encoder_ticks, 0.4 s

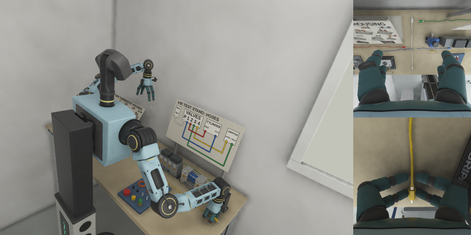R joints -4 34 19 89 -147 95 163, 370 -496 -8, 0 0 -100, 100 2 0, 11, tips 19 -14 109, 19 14 109, -19 14 109, -19 -14 109. L joints 105 46 -76 82 -82 115 -51, 504 262 406, 0 0 -100, 0 -100 0, 112, tips 19 66 131, 19 -66 131, -19 -66 131, -19 66 131. Torso joints 828. Base. Camera -400 -767 856, 72 57 -39, 66 -73 15
1999,2430,2260,3056,379,3126,3900,11,19,-14,109,19,14,109,-19,14,109,-19,-14,109,3238,2572,1178,2985,1111,3356,1471,112,19,66,131,19,-66,131,-19,-66,131,-19,66,131,828,0,0,2048

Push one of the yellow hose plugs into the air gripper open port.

1999,2430,2259,3055,378,3124,3900,0,19,-5,109,19,6,109,-19,15,109,-19,-14,110,3239,2571,1178,2985,1111,3356,1471,112,19,66,131,19,-66,131,-19,-66,131,-19,66,131,828,0,0,2048
